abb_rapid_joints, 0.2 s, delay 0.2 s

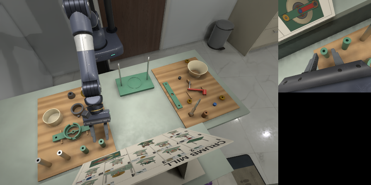R joints 11 58 66 -2 9 2, 766 -133 906, 72 -14 -68, -19 -98 0, 44. Torso joints 495. Base. Camera 1039 -62 1582, -53 22 -82, 38 93 0
MoveAbsJ [10.6,57.5,66.2,-2.2,9.1,2.5], vmax, fine, tool0;
g_MoveTo 44.3;
Set_torso [494.7];
Set_base [0.0,0.0,0.0];

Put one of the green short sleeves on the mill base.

MoveAbsJ [10.9,62.2,61.0,1.3,9.7,-1.6], vmax, fine, tool0;
g_MoveTo 40.3;
Set_base [0.1,-0.1,0.0];
